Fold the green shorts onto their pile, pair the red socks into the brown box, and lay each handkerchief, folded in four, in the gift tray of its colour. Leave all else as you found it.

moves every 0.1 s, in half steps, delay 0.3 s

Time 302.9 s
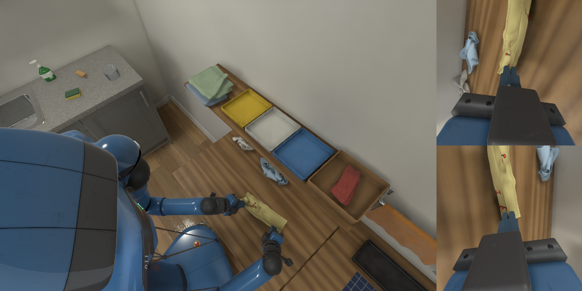C557 R538770303520572567551434555002e458740224 L506770333565572525449566445003e389736326

R475524477507500495500 L477524475505500495500
R477522477505500495500 L477520475505500495500
R481518479504500497500 L479518477505500495500
R486514484504500497500 L486514484
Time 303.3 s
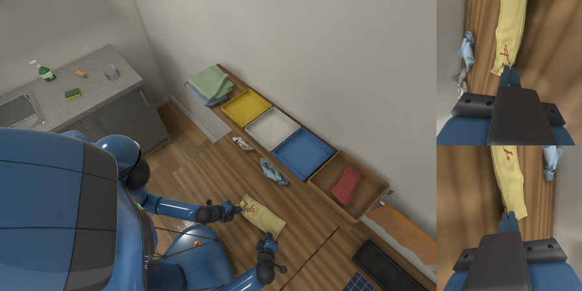C557 R534776298523568570548430552002e450739219 L502775328568568528452570448003e384734332

R491508489 L491510491502502498500
R495504493
L498502498
hold
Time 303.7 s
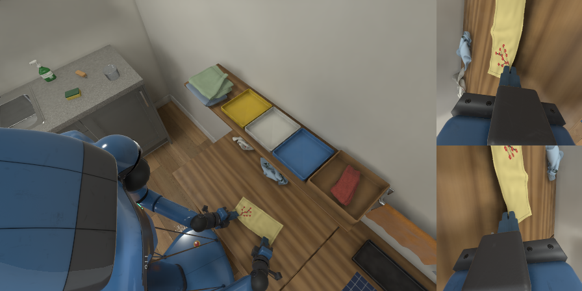C557 R529780293525564572546426550002e443738216 L497779323570564530454574450003e384733338

L500500500
R500500502500500500514 L500498500500498500506
R500498500500500500506
R500496500500500500511 L500498500500500500511
R500496500
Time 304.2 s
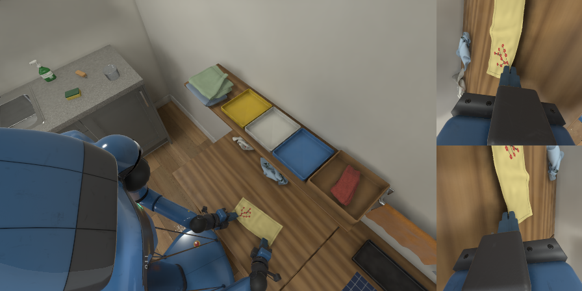C557 R529780292526564572545426550002e442738216 L497780322571564530454574451003e384732339

R500498500500500500504 L498496500500500500515
R500498500 L500496500
R500496500 L500496500
hold
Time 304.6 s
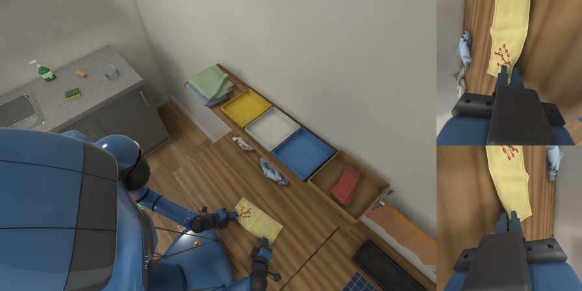C557 R529780293525564572546426550006e442738216 L497780322571564531455574451014e384733339

hold
hold
hold
R495500495 L497500496
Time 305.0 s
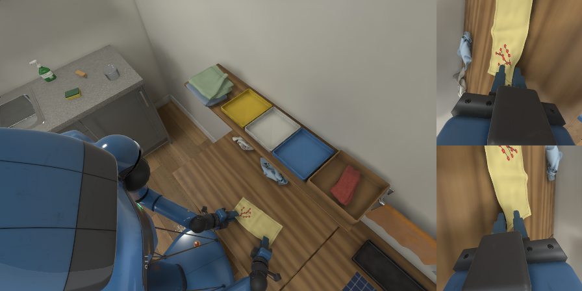C557 R529779293526564572546426550020e442738216 L497779322571564531455574451019e384732339

R489498489 L489500491
R484496482 L482496482
R479494477500502500505 L477492477500502502506
R481490479497504506500 L480490483495504507500
R488484482492506513511 L489486494488506513512
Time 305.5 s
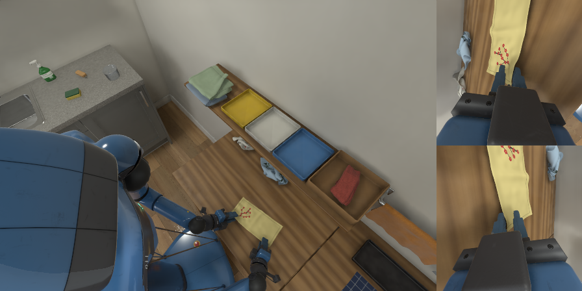C557 R527779291526564572545426550020e440737216 L495779321571564531455574450019e384732341

R496476487488508517500 L495478507484510518500
R499468490486510518507 L498470516483512520519
R499468492486512518500 L503468521483512520500
R499472494487512521505 L508470519483512520504
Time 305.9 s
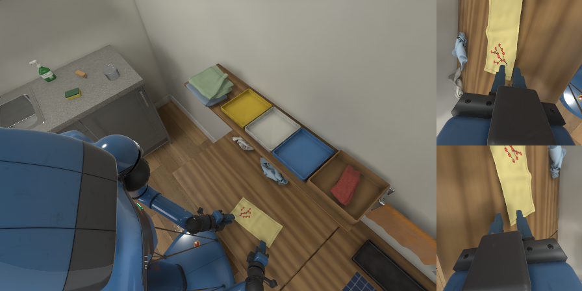C557 R524776286524569569552431551031e436736215 L491776318567570524448568448024e383731343

R499480496489514519500 L512478516486518518500
R498488500491520519504 L515488512489522519505
R497492504494524517500 L519494511494524517500
R497494506496524518504 L521496511496526516504
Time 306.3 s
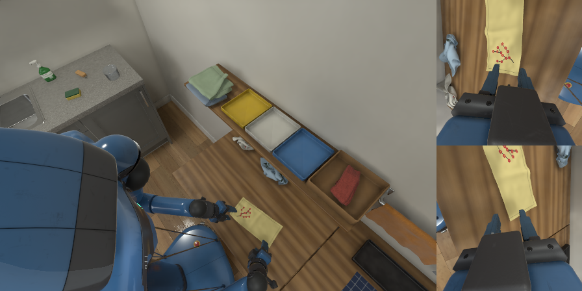C557 R524769285519578559566445551043e441737216 L492770322557582508433552446042e380732330

R497496508498524518500 L521496513496526518500
R496496512498526516504 L523496513496526518504
R494496513496526516500 L526496514496526516500
R492496515496526518500 L528498514496526516500
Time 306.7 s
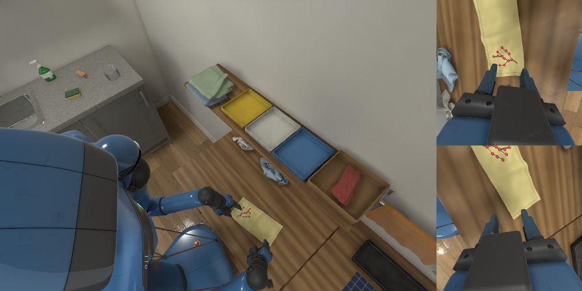C557 R523768285518583552581457540051e445738216 L496768325546588494418540458051e390736321

R492498517498524516500 L531498512496526516500
R494500517498520514505 L529500510496522516505
R494500513496516512500 L523500507498516512500
R495500509497510508500 L515498506499510506500
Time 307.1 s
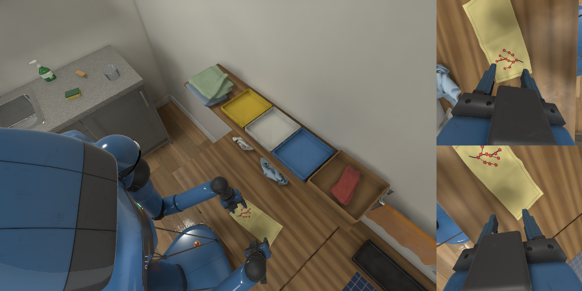C557 R522767289518587547592469524055e448739217 L502768328533593483407528475055e407739321

R496500503499504504500 L508498503500506502500
hold
hold
hold
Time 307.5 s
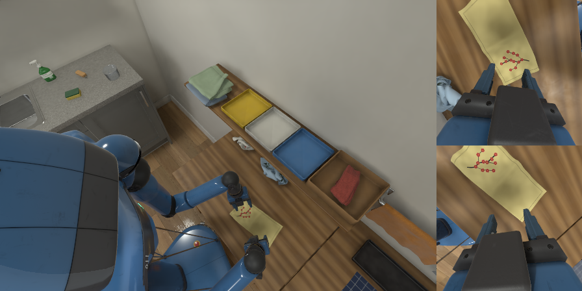C557 R520767291516589543596476515060e452739218 L507768329524595478403521485060e419740324

R499500504500504500500 L508500501500502502500
R497500508502510502504 L518500500500508502503
R492500513501516504500 L530500502501516504500
R490502517503522506507 L538502503501522506507
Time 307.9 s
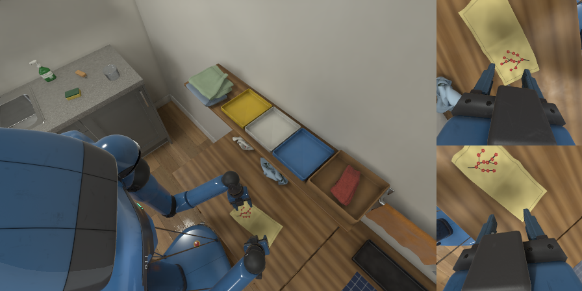C557 R520767291516589543596476514060e452739218 L507768329523595478403520486060e420740324

R489504521503526506500 L542504501503526506500
R489508523503528508504 L542508499503530506504
R491510523505530509500 L539510497503530506500
R491510523505530509503 L533510494501530506503
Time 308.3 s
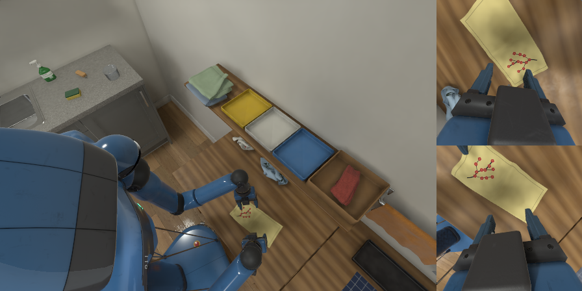C557 R519768294519589542598480500067e452739217 L514768330517596476401517499067e429739326

R491512523503530508500 L527512491501530506500
R493514523503530508500 L523514491503530506500
R497516524503532508500 L521516491503530506500
R497518524505532509506 L518516488503532506505
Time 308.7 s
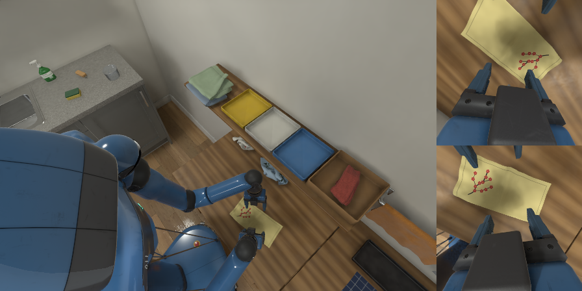C557 R517770300522589540596486477074e453739217 L522771329506597475403512523074e442736328

R497520524505530509500 L512518485503530506500
R499520522503530506500 L506522483503530506500
R501524522503528506500 L500526482503528504500
R503526521505526507500 L494526481503526504500
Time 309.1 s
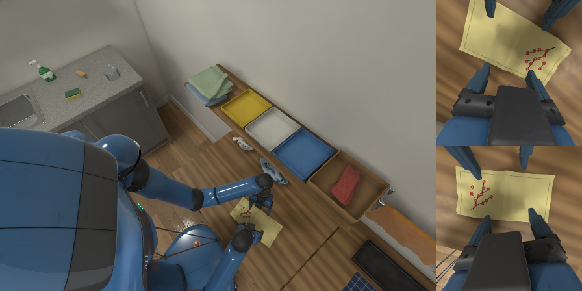C557 R516774305526589536589493454080e456740219 L527775326494597477411506545079e451733329

R502522514503520504500 L492522483504520503500
R501514510502512502500 L494514487502512502500
R501506504 L497508494502506502500
R500502502
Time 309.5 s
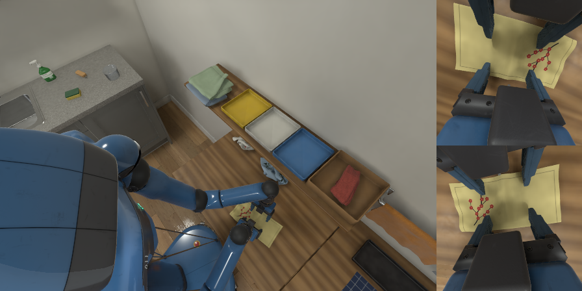C557 R516780310529590533577499436080e458740222 L526780322486597482422501563079e455731327

hold
hold
R500500500
R500506500 L498506500
R500512498 L498512500
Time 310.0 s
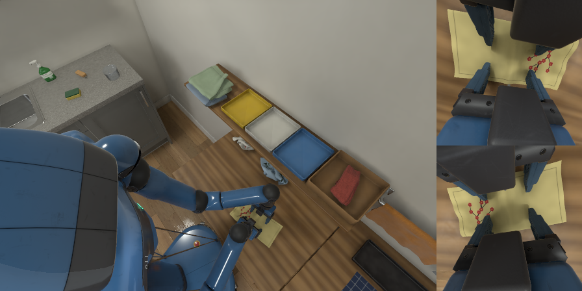C557 R516781311529590533575500434080e459740223 L526782321484597483425499566079e455731326

R500514498 L500512500
R500512500 L500510500
L500510500
R500512498
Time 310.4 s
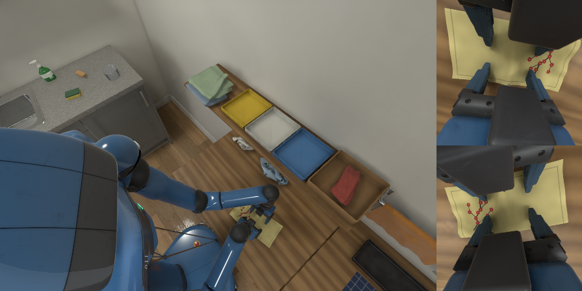C557 R516782311529590533575500434080e459740223 L526783321484597483425499566079e455731326

hold
L500510500
hold
R500510498498500502494 L500510500500500500495
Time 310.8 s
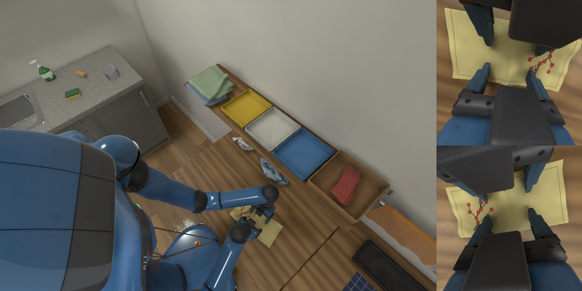C557 R516782311530589533575500434080e459740223 L526783321485597483425500566079e455731326

hold
L500510500500500502494
L500508500
R500512498498500500497
hold
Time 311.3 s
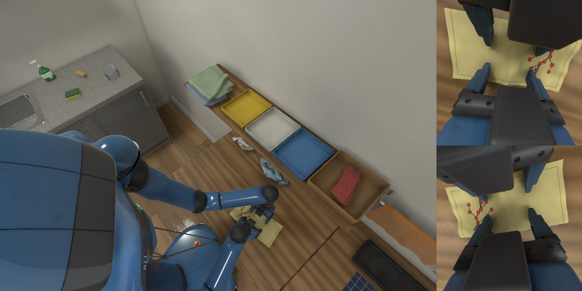C557 R516782311530590533575500434080e459740223 L526783321485598484425500566079e455731326

R500510498498500502496 L500510500500500500494
hold
R500510498498500500497
R500512498
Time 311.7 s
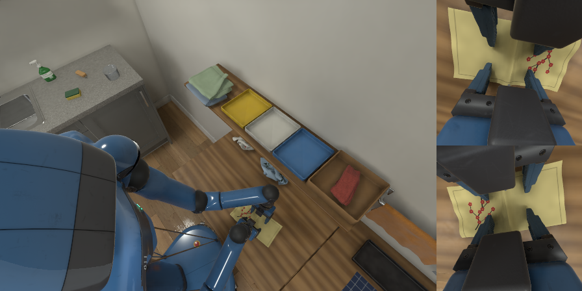C557 R516782311530589534575500434069e459740223 L526783321485598484425500566069e455731326

R500512498498500502496 L498510502498500502493
hold
R502510498498500500497
L500510500
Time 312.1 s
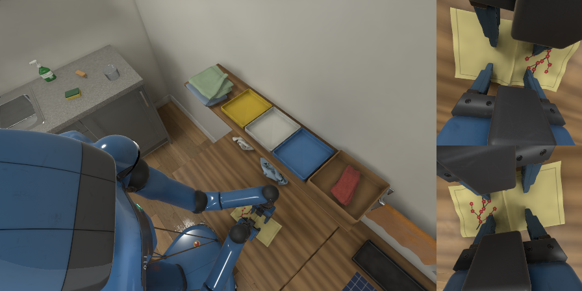C557 R516782311530589534575500434063e459740223 L526783321485598484425500566063e455731326

R500512498498500502495 L500510500500500500494
hold
R502510498
hold
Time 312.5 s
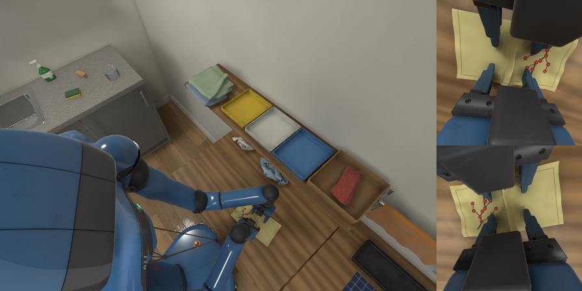C557 R516782311530589534575500434056e459740223 L526783321485597483425500566057e455731326

R500512498498502500494 L498508500500500502493
hold
R500510498498500502497 L500510500
hold
R502512498498500500496 L500510500498500502494
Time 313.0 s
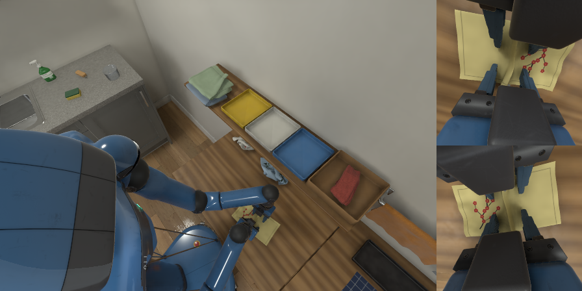C557 R516782311530589533575500433050e459740223 L526783321485598484425500566050e455731326

hold
R500512498500500502497 L498510502500500500497
hold
R500510498498500500495 L500510500500500502496
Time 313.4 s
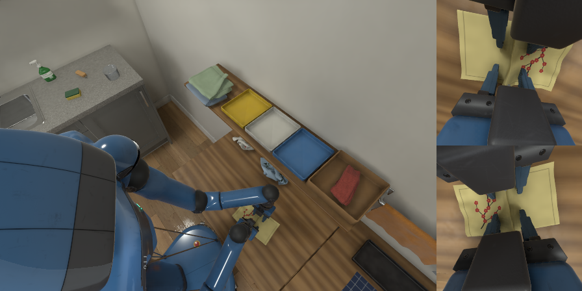C557 R516782311530589533575500433044e459740223 L526783321485597483425500566044e455731326

hold
R500512500498500502494 L500510500500500500493
hold
R502512498498500502497
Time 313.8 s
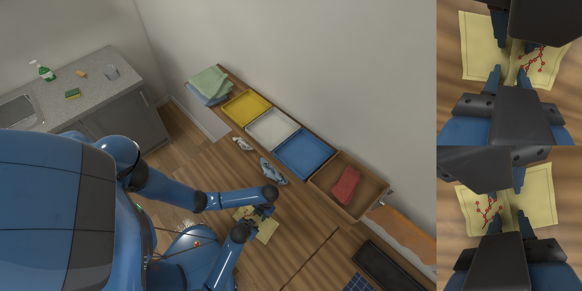C557 R516782311530589533575500433037e459740222 L526783321485598484425500566038e455731326

L498510500498500502500
R500510498498500502495 L498510500498500502493
hold
hold
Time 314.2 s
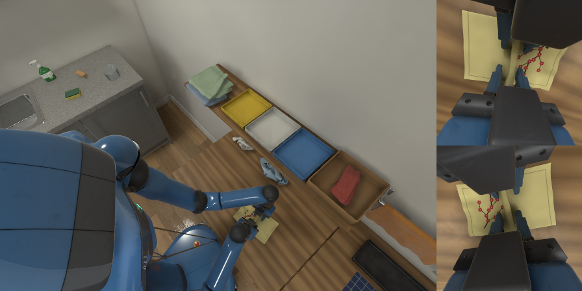C557 R516782311530589533575500433029e459740223 L526783321486598484425500566031e455731326

R500512498
R500512498500500500494 L500510500500500502493
hold
R500512498498500502497
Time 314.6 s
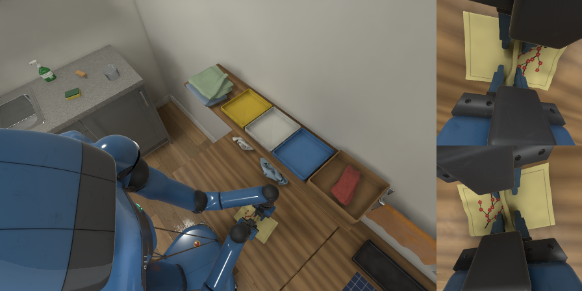C557 R516782311530590533575500433025e459740223 L526783321485598483425500566025e455731326

hold
R500510498498500502495 L498510500500500500494
hold
R500512498498500502496 L498510500498500502494
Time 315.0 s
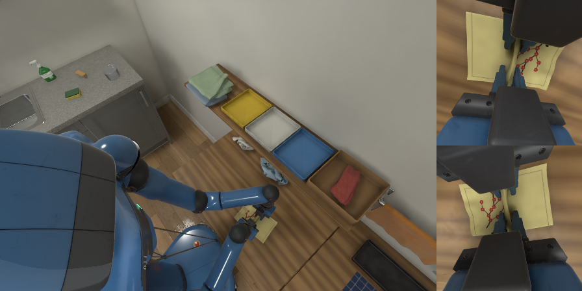C557 R516782311530589533575500433017e459740223 L526783321485597484425499566019e455731326

hold
R500512498498500502497
hold
hold
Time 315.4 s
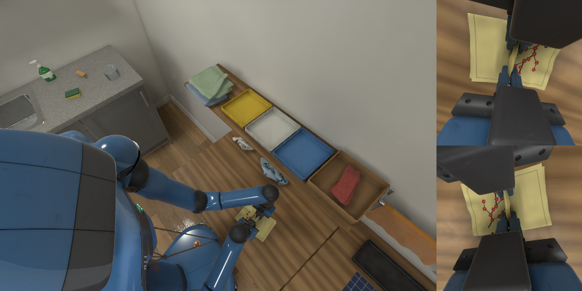C557 R516782311530589533575500433009e459740223 L526783321485597483425500566008e455731326

R500510498
hold
hold
R500512498
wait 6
R500510500
hold
R500512498
hold
hold
hold
R500510498
hold
R500512498
hold
hold
hold
hold
L500512502
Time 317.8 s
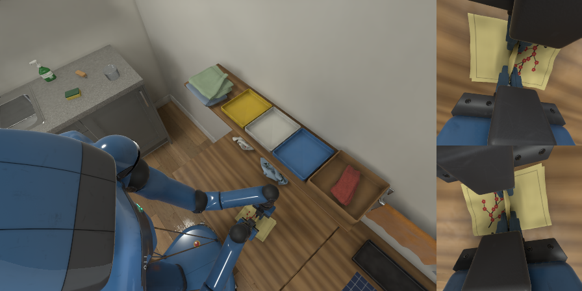C557 R516782311530590533575500433008e459740223 L526783321485597483425500566008e455731326

R500510498
L498510502
R500512498
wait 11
R500510498
hold
R500512498
hold
hold
hold
L500512502
hold
L498510502
hold
hold
hold
hold
R500510498
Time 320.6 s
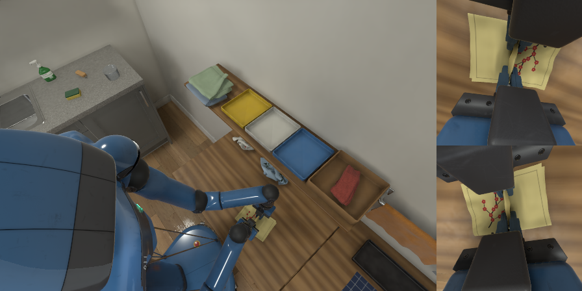C557 R516782311530590533575500433008e459740223 L526783321485597483425500566008e455731326

hold
R500512498
hold
hold
hold
L500512502
hold
L498510502
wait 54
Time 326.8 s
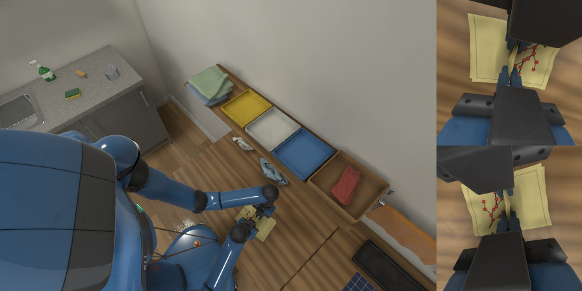C557 R516782311530590533575500433008e459740223 L526783321485597483425500566008e455731326

hold
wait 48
R500504498496498497500 L498504500498498498500
R499494494495496495500 L496494497497496496500
R499478492489492491500 L495478495491494491500
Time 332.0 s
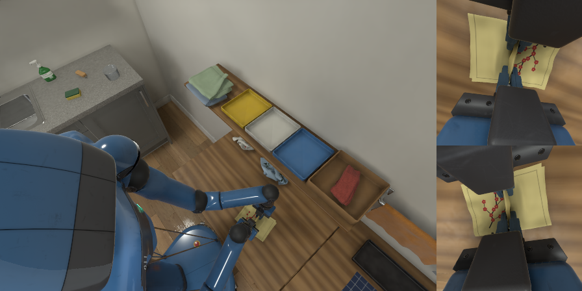C557 R516782311530590533575500433008e459740223 L526783321485597483425500566008e455731326

R499462490486490486500 L495462495488492484500
R499454490486488482500 L495454495486490482500
R501450492484488480500 L497452496484488482500
R505450493486484480500 L500452498486484482500
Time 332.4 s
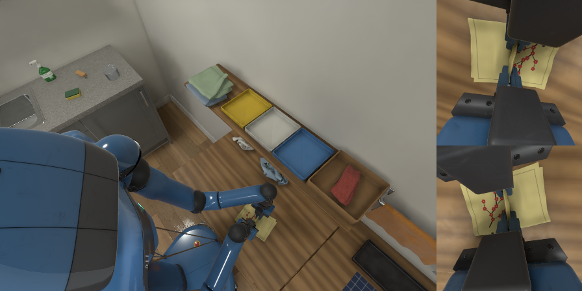C557 R516780310532590530577494436008e459740223 L525781320490597479423505564007e452733326

R508452497488480482500 L504452501490480483500
R510454497490478483500 L504452503492478483500
R512452500492476483500 L504452503492478483500
R512450500492476483500 L503452504492476483500
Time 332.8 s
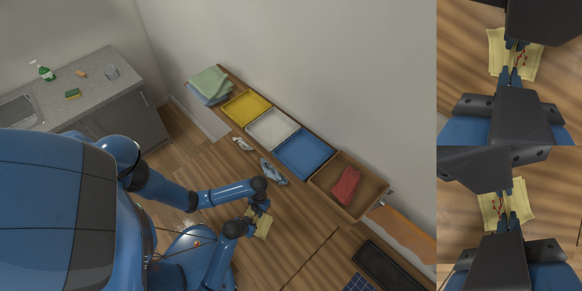C557 R517770308542587525581476446008e459740223 L525770320506595469419523555007e445735327

R516450502492478483500 L503452506492476483500
R518454504492478483500 L503456506492478483500
R516460504494480485500 L505462507492482485500
R512472502495486489500 L505472507493486489500
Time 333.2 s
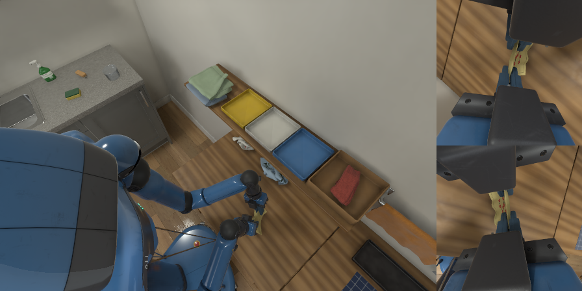C557 R519759307549583527585462463008e460740224 L526760320524591466415537538007e439737327

R510482501497492494500 L503480504497490494500
R506490501499496496500 L502490500
hold
L500500500
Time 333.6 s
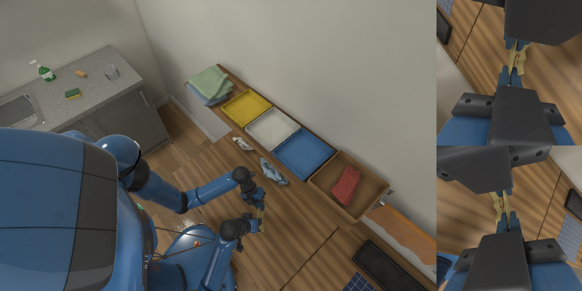C557 R522750308553579531584452477008e461740225 L527751322539586466416548524007e434738327

hold
hold
hold
hold
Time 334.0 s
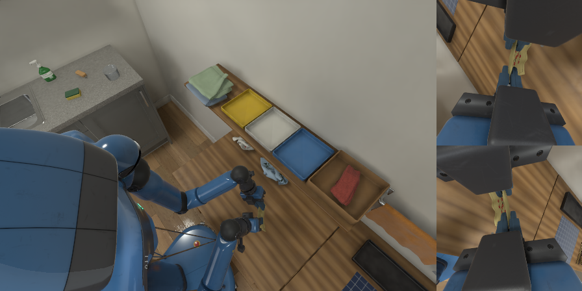C557 R523749308554578531584450479008e461740226 L527750322540585466416549522007e434738327

hold
hold
hold
hold
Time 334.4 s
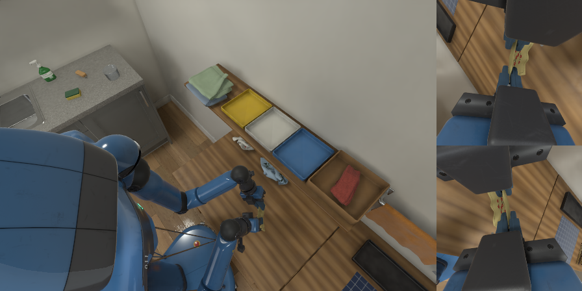C557 R523749308554578531584450479008e461740226 L527750322540585466416549522007e434738327

hold
L500498500
R504492503498496498500 L502490502499496496500
R509480505499492496500 L505480505499492494500
R517466508499488492500 L507468507499488492500
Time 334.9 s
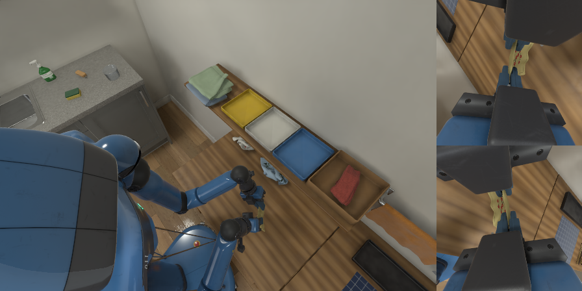C557 R523749308554578531584450479008e461740226 L527750322540585466416549522007e434738327

R523454511500484488500 L511454509500484488500
R526446514500480486500 L515446512500480486500
R528442516500478484500 L514442514500478486500
R528440516500478484500 L514440514498478484500
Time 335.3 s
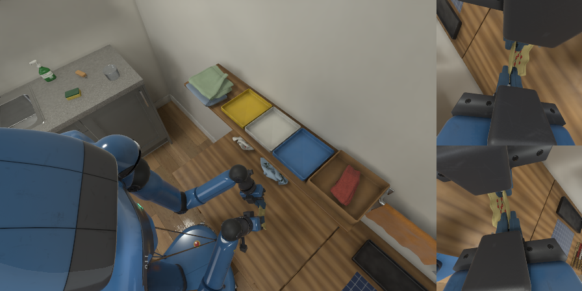C557 R525745309555576533583447484008e462740228 L528746323546583468417553517007e434738327

R526440516500480486500 L517440512498478484500
R526438516500480484500 L517438512498478484500
R526438514500478484500 L517436512498478484500
R524438513498478484500 L515438512500478484500
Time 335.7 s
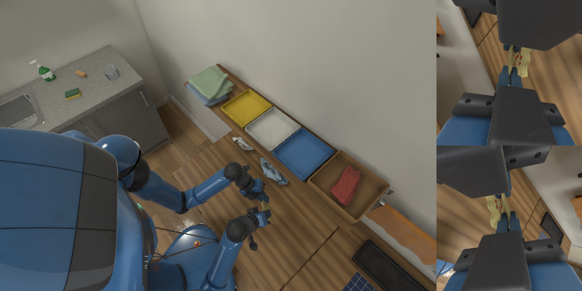C557 R531733313557570542578438497007e465739233 L531733326559577476421562504007e435738327

R523438513498478484500 L515438512500478484500
R521438513500480486500 L514436514500480486500
R521438513502482486500 L512436514500482486500
R521438513502488488500 L515436512502488488500
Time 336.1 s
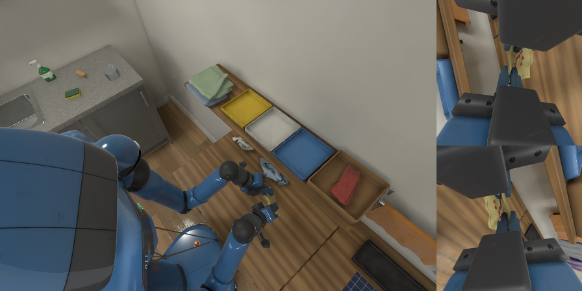C557 R537719316558563552570429510007e471738239 L534719329571569487430571490007e438737327

R521438511501492490500 L515438512501492490500
R519438511503494492500 L513438512503494490500
R519436511503494492500 L513438510503494492500
R519436513503494492500 L515436510503494492500
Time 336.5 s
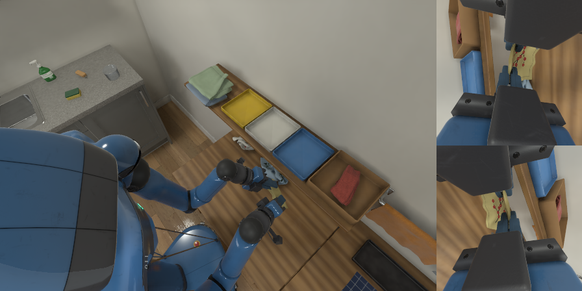C557 R542705319557557559560422518007e478735247 L537705332579561497440578482007e445735327

R519438513503496492500 L515436510503494492500
R517436510503496492500 L513436510503494492500
R515434508503494492500 L513436510503494492500
R515434508503494490500 L515436508503496490500
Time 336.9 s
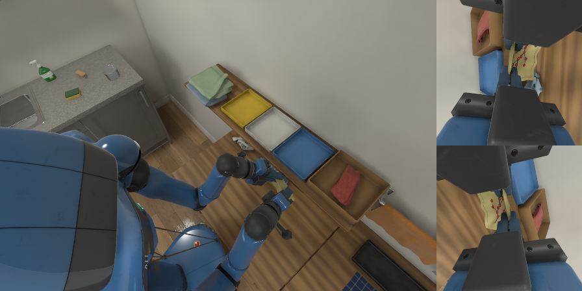C557 R546691321557553563554418519007e487730255 L541691334583556502446582481007e456730329

R515436510503494490500 L515436506503496490500
R513440510503494492500 L513438506503494492500
R511446508503496494500 L513444506503494494500
R507458505503496496500 L509458505503496494500
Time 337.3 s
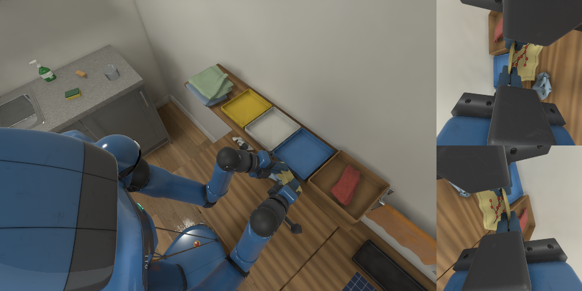C557 R550677323558548566548415519007e496723263 L544677336586550506452585481007e468724330

R504472503503498496500 L505474505
R500486502 L502486502
hold
hold
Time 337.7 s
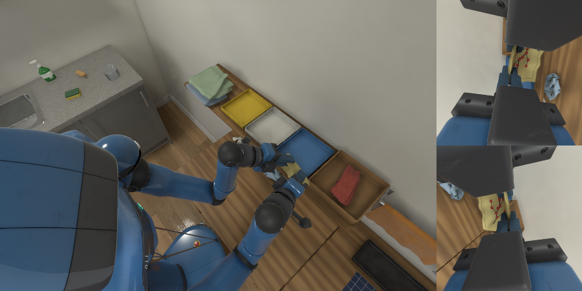C557 R552666325557544570544412520007e503717268 L547666338588546511457588481007e477717330

hold
hold
hold
hold
